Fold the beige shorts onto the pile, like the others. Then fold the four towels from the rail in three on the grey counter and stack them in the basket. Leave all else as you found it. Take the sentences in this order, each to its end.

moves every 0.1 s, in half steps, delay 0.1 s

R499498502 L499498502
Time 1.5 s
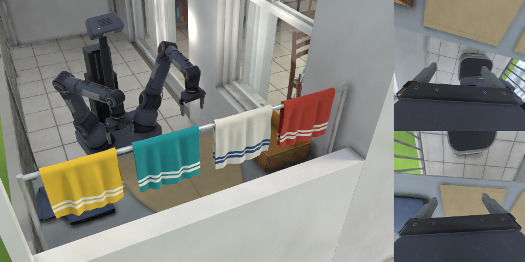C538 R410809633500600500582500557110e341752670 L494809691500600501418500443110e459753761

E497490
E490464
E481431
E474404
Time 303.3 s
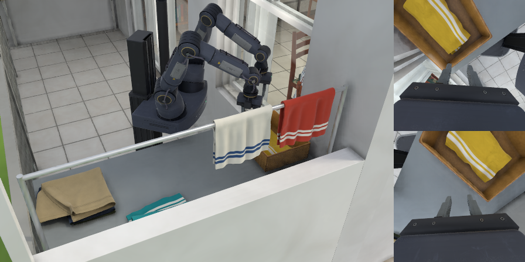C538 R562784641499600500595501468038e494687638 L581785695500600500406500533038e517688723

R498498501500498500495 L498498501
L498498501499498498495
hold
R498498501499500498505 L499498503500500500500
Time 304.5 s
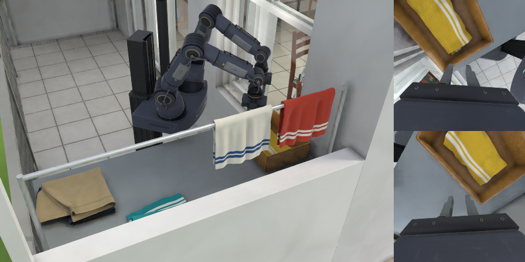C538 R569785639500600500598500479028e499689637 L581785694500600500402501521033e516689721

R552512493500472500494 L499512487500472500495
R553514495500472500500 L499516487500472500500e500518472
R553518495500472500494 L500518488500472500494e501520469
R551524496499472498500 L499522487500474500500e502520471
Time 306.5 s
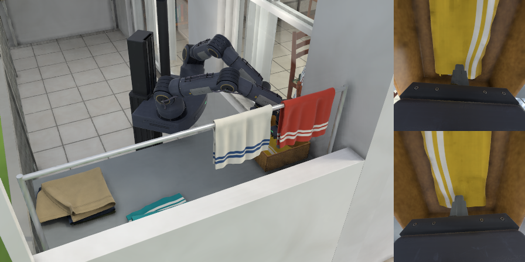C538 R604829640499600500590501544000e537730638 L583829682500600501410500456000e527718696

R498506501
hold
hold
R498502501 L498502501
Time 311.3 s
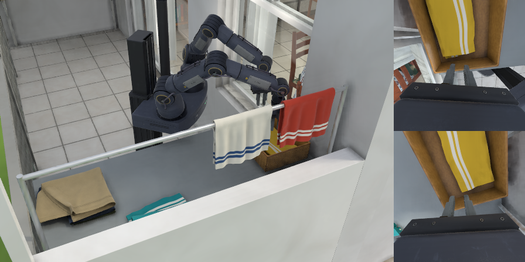C538 R592795636500600500599500517025e520705636 L584795690501600500401500483024e519696712

R446480504500524500500 L494480513500524500503
R447484508500524500500 L495484512500526500500
R445486509500528500505 L496486514500528500503
R443488510500528500500 L497488515500528500500
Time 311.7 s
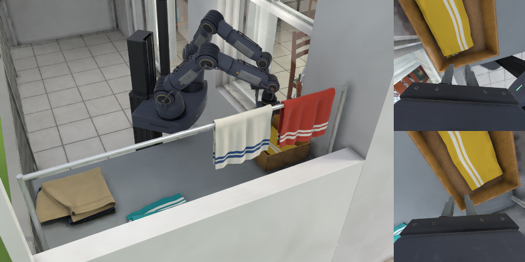C538 R581791637500600500600500497030e511697636 L583791693500600500400500503030e519693717

R444490512500526500500 L496490514500526500500
R447492512500526500500 L497492511500526500500e503496510
R449494511501526502504 L500494512500526500504
R453496511501524502500 L500496512500524500500
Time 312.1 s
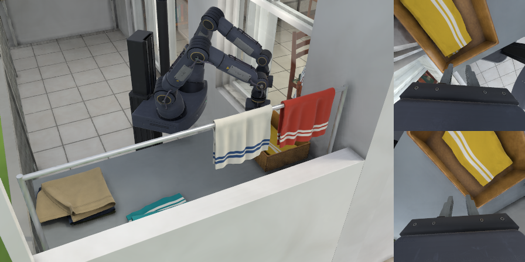C538 R569790639500600500597500477034e502691637 L583790695500600500403500523034e519691720

R458496511498520501500 L500498512500520500500
R474498506498512501500 L500500507500512500500
hold
R498498501
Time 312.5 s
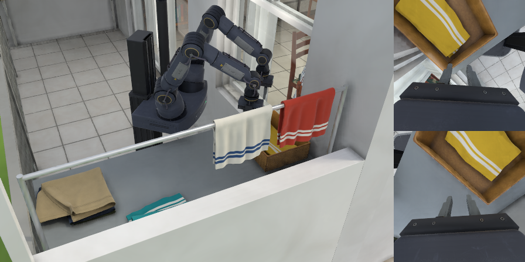C538 R564790641500600500595500468034e498688638 L583790697500600500405500532034e520690722

L498498501
hold
B499498495
B496494484
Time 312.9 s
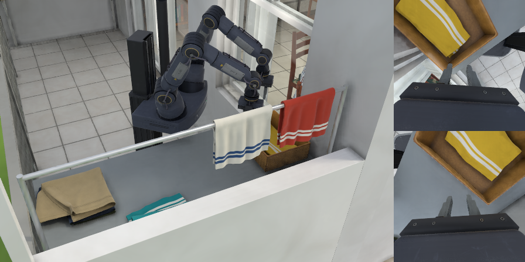C538 R564789640500600500595500468034e498688638 L583789696500600500405500532034e520690722

B494490473
B491485461
B489482452
B486479443
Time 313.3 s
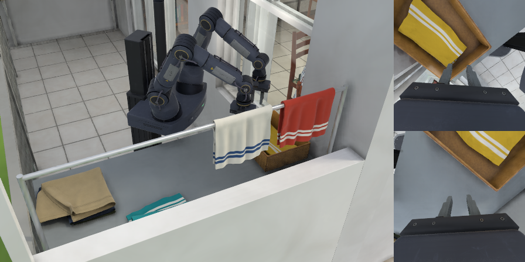C538 R552789628500600500591500459034e488688633 L576790682500600500409500541034e517690715

B484477435
B483474429
B482473426
B481472423
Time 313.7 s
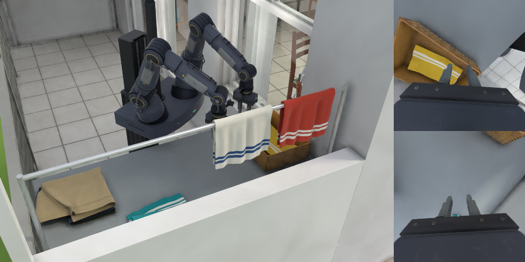C538 R516789602500600500579500439034e453688621 L552789649500600500421500561034e501690693

B481472422
B482473424
B482473425
B483474429
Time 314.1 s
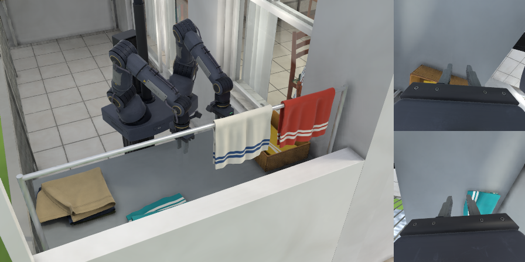C538 R481789587500600500565500424034e427688618 L526789625500600500434500575034e487690681

B484476435
B486480444
B489483453
B492486463
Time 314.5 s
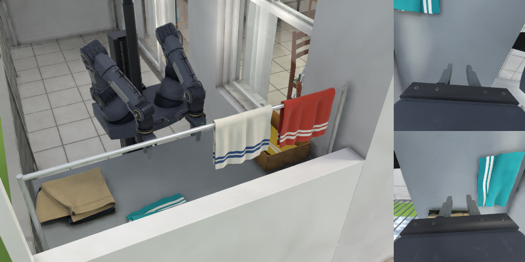C538 R444789579500600500549500413034e393688621 L495789608500600500451500587034e466690668

B494490473
B496494484
hold
hold
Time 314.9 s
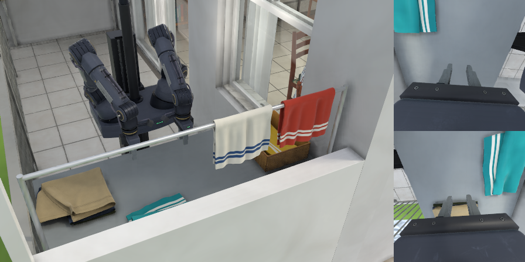C538 R433789578500600500544500410034e386688623 L486789604500600500456500590034e460690666

hold
hold
hold
R499508489 L497508489
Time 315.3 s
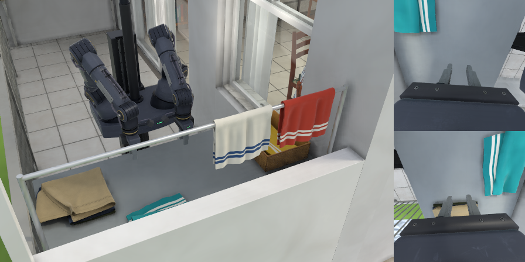C538 R434789578500600500544500410034e386688623 L487789604500600500456500590034e461690666

R498518475 L494518474500500500503
R496526466 L493526465
R495528466 L491528463
R495530464 L489530462
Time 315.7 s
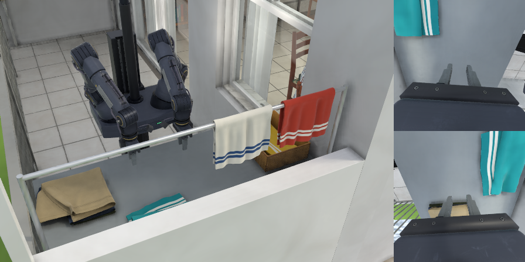C538 R433795571500600500544501410034e388692618 L485795597500600500456500590034e460695659

R496532460498500499503 L490532460498500499503
R495536457 L490536458498500499495
R497538458 L490536458
R497540458 L490540460
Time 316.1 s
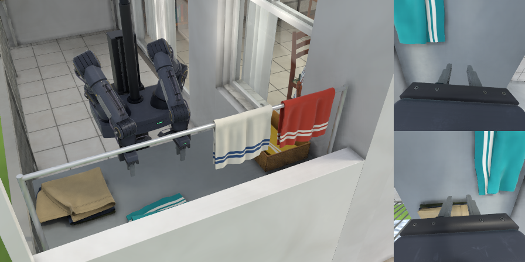C538 R432803562500600500544500410034e392698611 L483803587500600500456500590037e460703651

R497540456500500500497 L492540461500500500504e496548460
R499542456 L492542461e496552462
R499544458 L491544463
R499544458 L493544465
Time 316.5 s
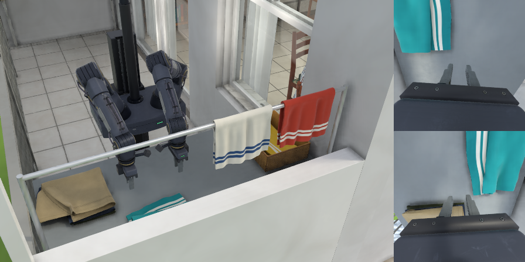C538 R432812552500600501544501410031e395707603 L481812579500600501456499590031e459714643

R497542456 L495544465
R499542456 L496544468
R499544458 L494544469
R499544465 L494544474
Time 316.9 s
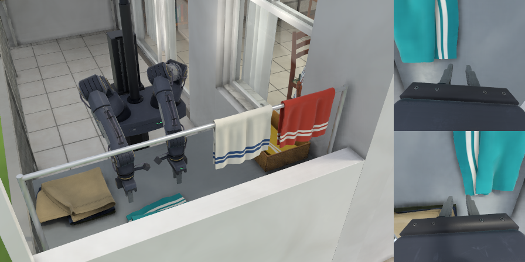C538 R431822542500600501544501410031e397718596 L480822571500600501456499590031e461725637

R501544471 L499544479
R505542483 L501542488
R503542490 L503542495
R503540495 L503540497
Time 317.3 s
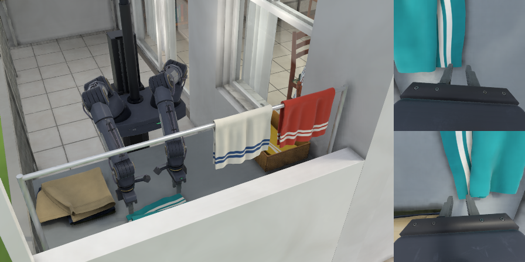C538 R432832537500600500544501410031e400727592 L480832567500600501456500590031e462733633

R502536499 L502536499e500532492
R502520501 L501522502
hold
hold
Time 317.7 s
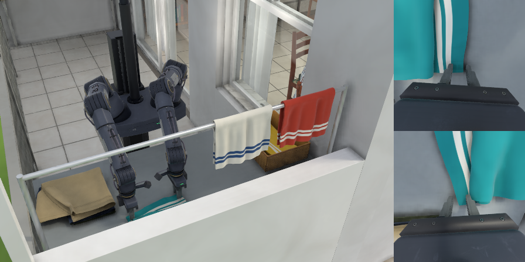C538 R432837536500600500544500410031e401731591 L480837567500600500456500590031e462737632

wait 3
R499498504
hold
hold
R499498502
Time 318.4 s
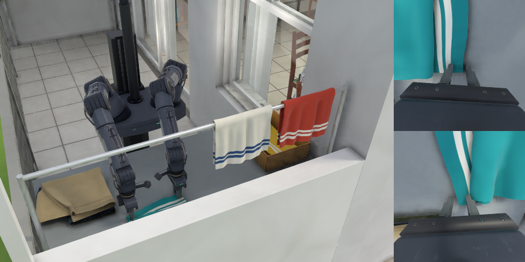C538 R432837536500600500544500410031e400731591 L480837567500600500456500590031e462737632

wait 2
R502500501 L502500499
R502502499 L503502497
R502502499 L503502497
R502502499 L502502499
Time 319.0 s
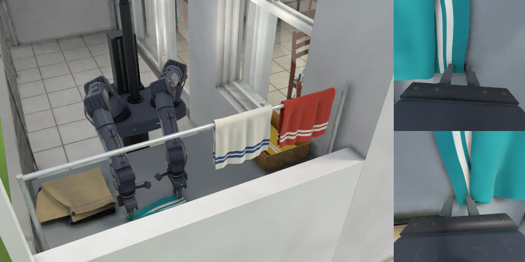C538 R432838536500600500544500410031e401732591 L480838566500600500456500590031e463738632

R502500501499500498500 L502500501
hold
R501498502500500500500
hold
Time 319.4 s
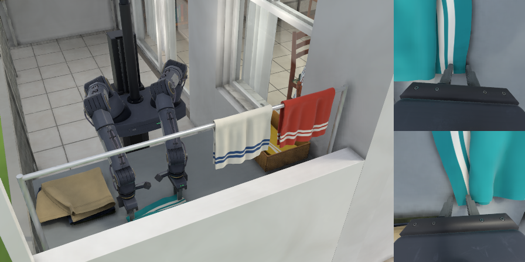C538 R432838535501600500544499410031e400732590 L481838566500600500456500590031e463739631

R501498502
hold
R499500502 L501500502
R499502502 L501502502
R501504502 L499504502
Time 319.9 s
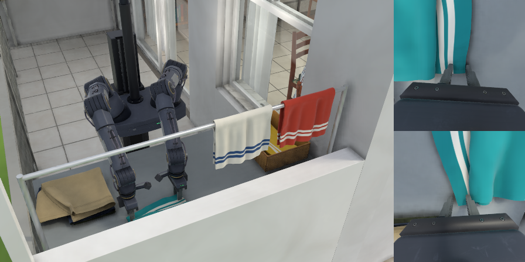C538 R432838535500600500544500410031e401732590 L481838566500600500456500590031e463739631

R501504502 L499504502
L501504502
R499504502500500500494 L501504502498500499493
hold
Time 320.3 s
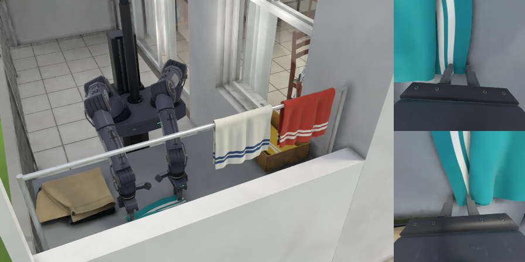C538 R433839535500600500544500410031e401733590 L481839566500600500456500590031e463740631

hold
L501504502500498500504
hold
hold
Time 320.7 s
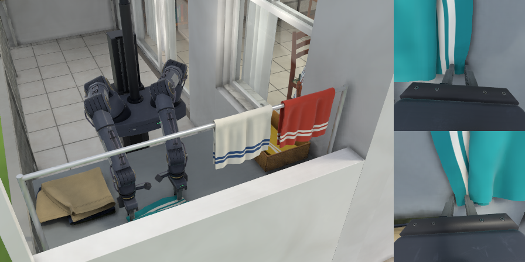C538 R433839535501600499544499410025e401733590 L481839565500600499455501589024e463739631

R499504504500500500493 L499504504502500501494
hold
hold
hold
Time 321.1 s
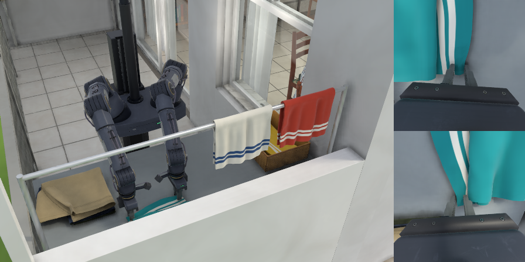C538 R433839535501600499544499410019e401733590 L481839565500600500455500589019e463740631

R498504506502500501494 L501504504499500502493
hold
R501504504501500502494 L500506506500500500495
hold
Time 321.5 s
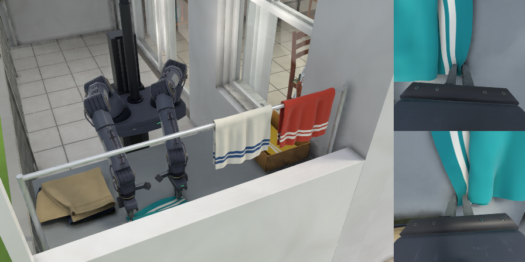C538 R432839535501600499544499410010e401733590 L481839565500600499455501589008e463739631

R501506504500500500495 L500506506
hold
R499504504 L500504506
hold
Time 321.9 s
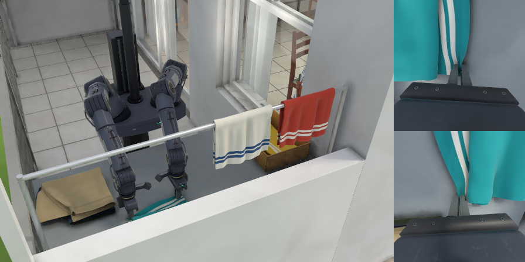C538 R433839535501600499544499410003e401733590 L481839565500600499455501589007e463739631

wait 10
L501506504
hold
L500504506
hold
hold
hold
hold
hold
L501506504
hold
L501504504
hold
hold
hold
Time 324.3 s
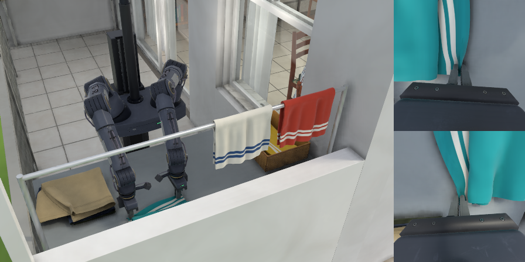C538 R433839535501600499544499410003e401733590 L481839565500600499455501589007e463739631

hold
hold
hold
hold
R501506504 L501506504
hold
hold
R499504504 L501504504
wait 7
L501506504
hold
R501506504 L500504506
hold
hold
R499504504
L501506504
hold
L501504504502500501495
hold
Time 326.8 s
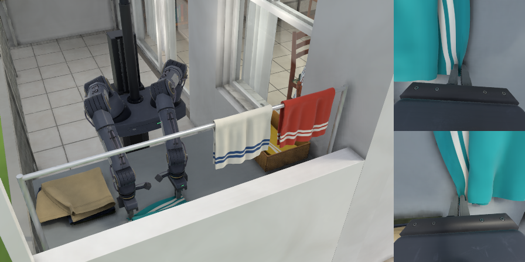C538 R433839535501600499544499410003e401733590 L481839565500600499455501589007e463739631

hold
hold
hold
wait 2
R500494506 L501494504501500498500
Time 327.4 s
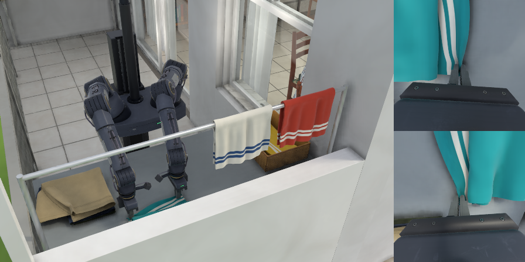C538 R433839535501600499544499410003e401733590 L481839565500600499455500589004e463739631

R500484508500498500500 L499484502499500498500
R500476506498498499500 L500474500497500497500
R501468504496500499500 L500468500
R499464504496500499500 L501464498496502499500
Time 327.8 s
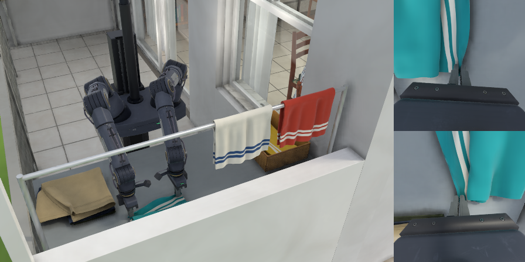C538 R432834536501600498545498411003e400728592 L480834565501600498455502589004e462736632

R499464504496500499500 L502464499494500498500
R500462506496500499500 L505462497495500497500
R501460504494500498500 L505460497495500497500
R499460504495500497500 L503460497494500498500
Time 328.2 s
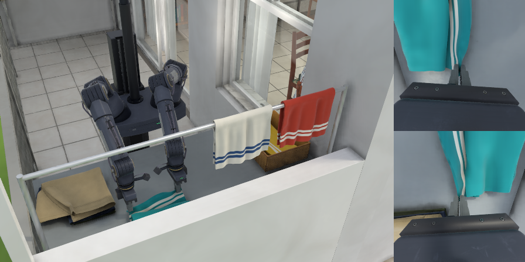C538 R432826536502600495545494411003e398721595 L481826564503600495456506589004e461730634

R499458504495500497500 L503458497494500498500
R501456504495500497500 L503456497495500497500
R501456504496500499500 L502458499495500497500
R499456504494500498500 L502458501495500497500e489480512
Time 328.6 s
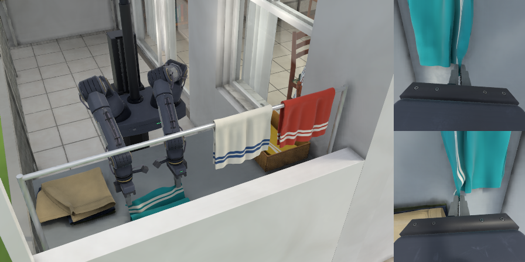C538 R432818537504600491545490411003e396716597 L481818563505599491456510589004e461726636

R499458504494500498500 L502458501495500497500e489480512
R499458504495500497500 L499458502494500498500e493478513
R501460504495500497500 L502460501494500498500
R501460502495500497500 L502460501495500497500
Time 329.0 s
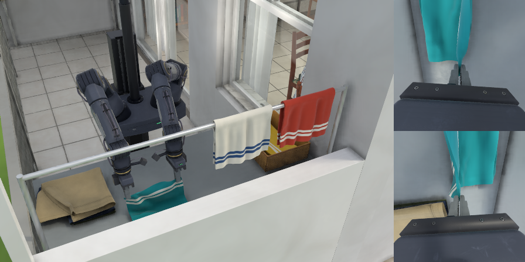C538 R432810537506599488544486412003e394710601 L482810563506599487456514589004e459720639

R501462502494500498500 L501462502495500497500
R499466504496500499500 L501466502494500498500
R499466504496500499500 L502468501494500498500
R501470502497500497500 L500470500495500497500
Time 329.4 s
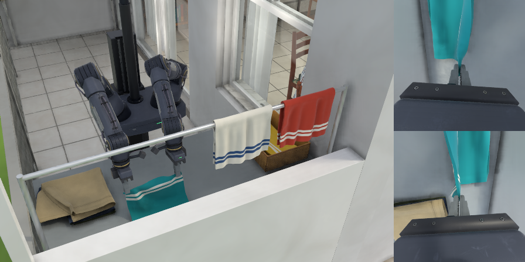C538 R432801537508598484544482412003e392704605 L482801562508598483456519588004e458714643

R501474502497500497500 L499474502
R501484504 L501484502498500499500
hold
hold
